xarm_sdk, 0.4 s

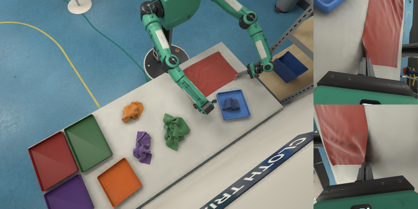R 705 -229 807, -54 14 -83, 84 0 -55, 2. L 702 227 805, -48 -47 -74, -84 0 55, 2. Base. Camera 965 -714 2015, -31 17 -94, 53 85 -1
right.set_servo_cartesian([704.6, -228.9, 807.1, -146.6, -6.6, 85.8])
right.set_gripper_position(15)
left.set_servo_cartesian([701.7, 226.8, 805.4, 143.3, -23.2, -73.7])
left.set_gripper_position(14)
base.move(0.0, 0.0, 0.0)

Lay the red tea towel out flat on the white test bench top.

right.set_servo_cartesian([704.2, -228.7, 807.4, -146.4, -6.6, 85.8])
right.set_gripper_position(3)
left.set_servo_cartesian([699.8, 226.8, 807.0, 143.2, -23.2, -73.6])
left.set_gripper_position(0)
